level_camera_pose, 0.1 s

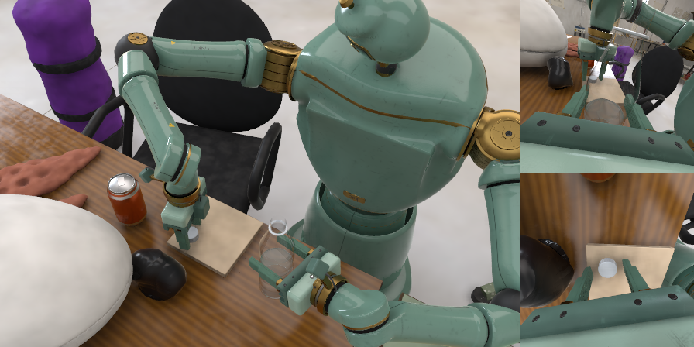R -143 753 528, 0 100 0, 27 0 96, 54. L 20 683 435, -71 18 69, 70 -1 72, 63. Camera 786, 0 73 68, 100 0 0
R464688382500600500527500596054 L505671359429518569570499572063

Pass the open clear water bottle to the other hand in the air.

R464684382500600500527500596063 L505669359429518569570500572053
